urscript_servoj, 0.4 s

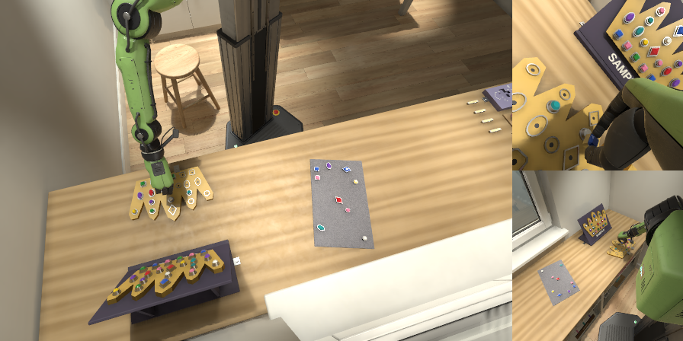R joints -41 54 57 4 62, 142 -658 60, -10 -21 -97, 93 -38 -2, 4, tips 15 34 124, 15 62 125, 7 44 68, -10 42 60. Torso joints 856. Base. Camera 579 -661 882, -29 30 -91, 71 71 0
servoj([-0.7186, 0.9492, 0.9947, 0.0728, 1.0790])
rq_move(243)
set_thumb([0.015, 0.034, 0.124])
set_index([0.015, 0.062, 0.125])
set_middle([0.007, 0.044, 0.068])
set_ring([-0.010, 0.042, 0.060])
set_torso([0.856])
set_base([0.000, 0.000, 0.0000])

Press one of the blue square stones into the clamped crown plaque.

servoj([-0.7573, 0.9246, 0.8427, 0.1800, 1.1755])
rq_move(253)
set_thumb([0.015, 0.036, 0.123])
set_index([0.016, 0.060, 0.124])
set_base([0.000, 0.000, -0.0001])
